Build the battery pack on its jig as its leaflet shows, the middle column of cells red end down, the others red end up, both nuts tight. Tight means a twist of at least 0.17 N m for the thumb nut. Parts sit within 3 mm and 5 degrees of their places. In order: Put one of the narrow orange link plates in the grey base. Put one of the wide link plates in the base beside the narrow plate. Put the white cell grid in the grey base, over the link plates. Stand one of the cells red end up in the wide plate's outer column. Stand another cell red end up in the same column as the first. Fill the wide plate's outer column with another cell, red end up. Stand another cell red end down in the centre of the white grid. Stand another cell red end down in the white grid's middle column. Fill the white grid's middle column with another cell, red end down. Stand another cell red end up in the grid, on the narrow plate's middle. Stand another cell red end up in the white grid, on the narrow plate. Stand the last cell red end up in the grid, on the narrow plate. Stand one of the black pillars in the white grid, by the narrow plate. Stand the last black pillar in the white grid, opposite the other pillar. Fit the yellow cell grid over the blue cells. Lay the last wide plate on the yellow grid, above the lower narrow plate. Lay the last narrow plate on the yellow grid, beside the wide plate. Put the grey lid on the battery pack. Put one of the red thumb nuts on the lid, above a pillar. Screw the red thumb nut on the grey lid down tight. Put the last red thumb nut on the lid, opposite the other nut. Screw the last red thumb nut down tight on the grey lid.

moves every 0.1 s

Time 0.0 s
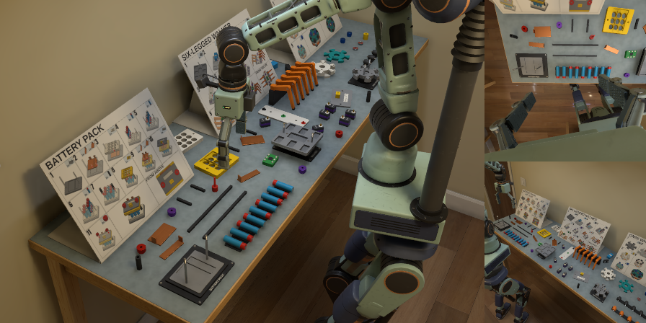C537 R492724547500600500526500596138e574623557

R500500500500500500460
R500503504500501500460
R501509510500503500460
R502518520500506500460
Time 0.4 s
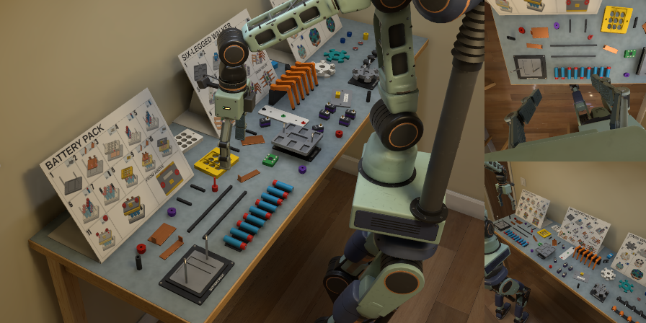C537 R492726549500600500529500596108e573623557

R502528530500510500460
R503534537500512500460
R503536541500513500460
R504537541500513500460
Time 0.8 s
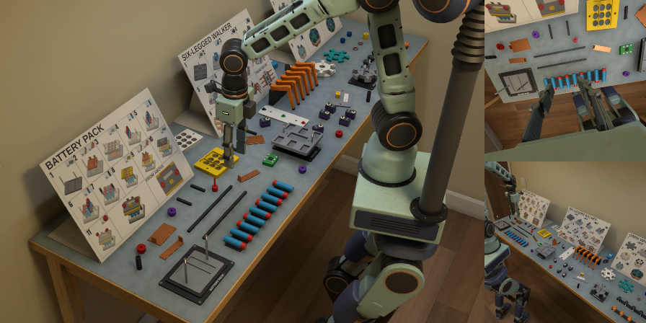C537 R493741566501600499546500589050e568624559

R503537541500513501460
R503537542501514501473
R503537542501514500500
R504537541501513500500
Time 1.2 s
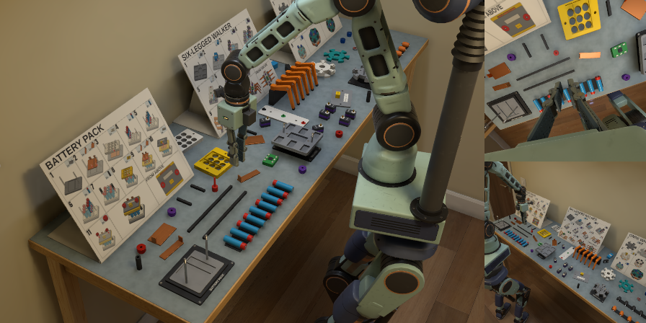C537 R495758584501600499564500577016e558628563

R504538542501513501500
R503536537500512501500
R503536531500510500500
R501531522501507500500
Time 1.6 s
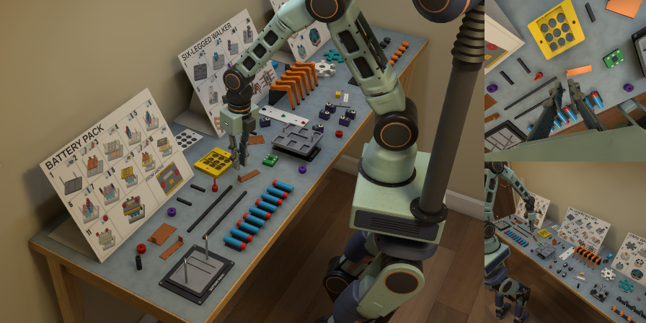C537 R496774599501600499575500566016e545635571

R501522512501504501500
R501511504
R500504501
hold
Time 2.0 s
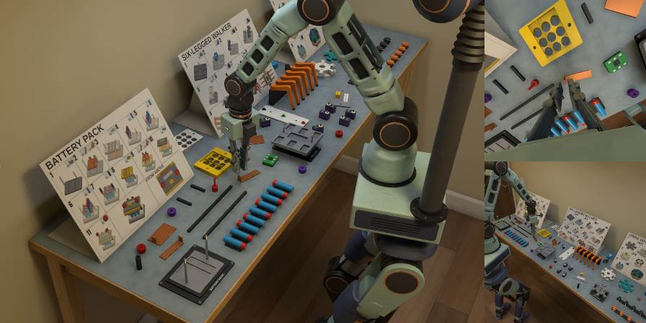C537 R496778601500600500577500564016e541638574

hold
hold
R500505499
R500511499
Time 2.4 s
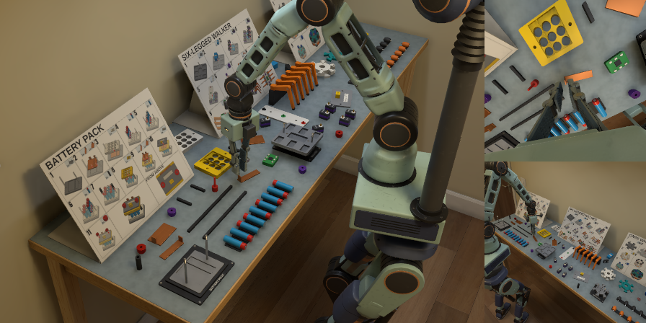C537 R496780601500600500577500564016e541638574

R500517500
R500520500500501499500
R500516500
R500510499500500500500
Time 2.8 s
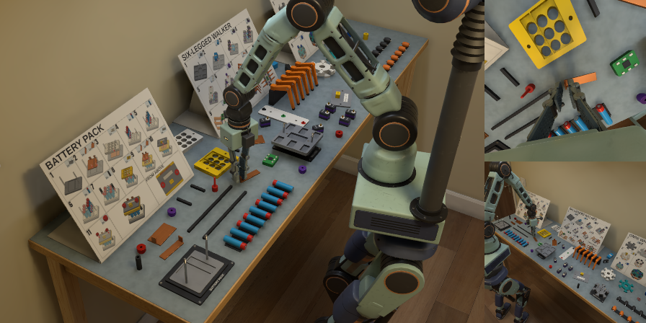C537 R496787601501600500577500563016e536642575

R500504500
hold
hold
R500499500500500500484
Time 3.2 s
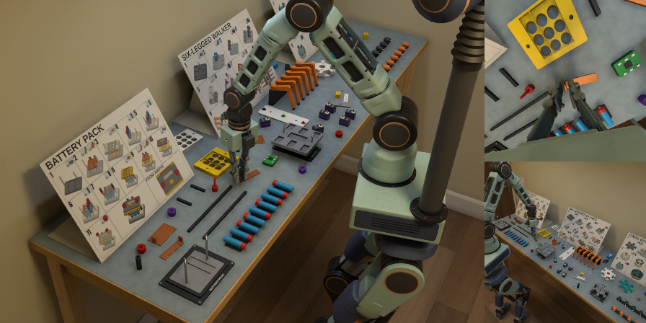C537 R496788601500600500577500564016e535643576

hold
R500500500
hold
hold
hold
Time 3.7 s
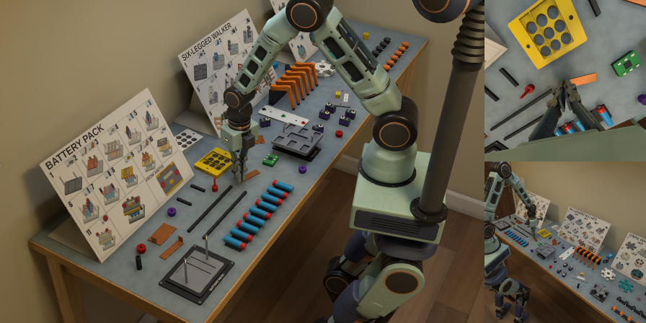C537 R496787601500600500577500564002e535643576

R500493500
R500484499
R498474495500502500500
R496468488500505500500
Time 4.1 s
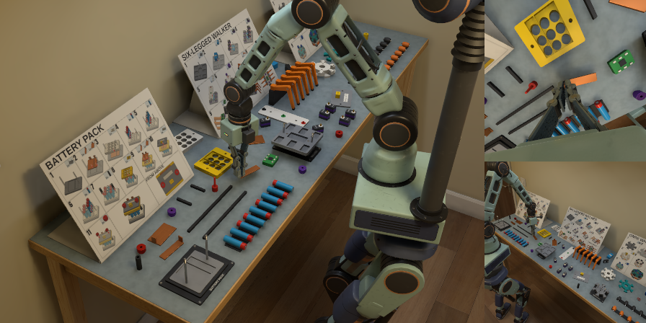C537 R496781600500600500578500563002e539639574

R491471477500510500500
R487479468500514500500
R484486461500517499500
R483489458500518499500
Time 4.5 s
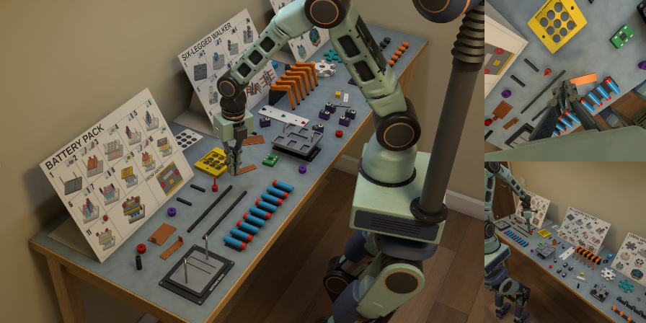C537 R491771587500600500589500546002e544635563

R482489456500519500500
R482490455499519500500
R482490456499519501500
R483490456500519500500
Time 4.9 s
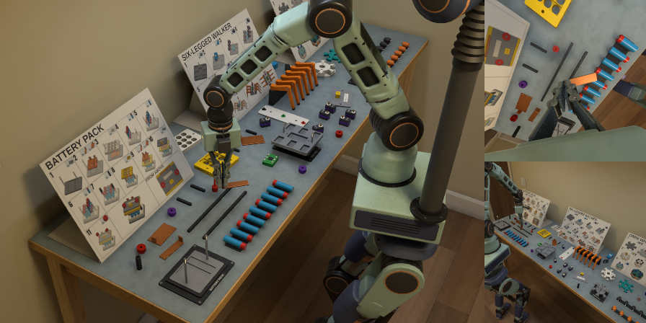C537 R483766568500600500598500519002e544635552

R483489456500519500500
R483490456500519500500
R483491457500519500500
R482490456499518500500
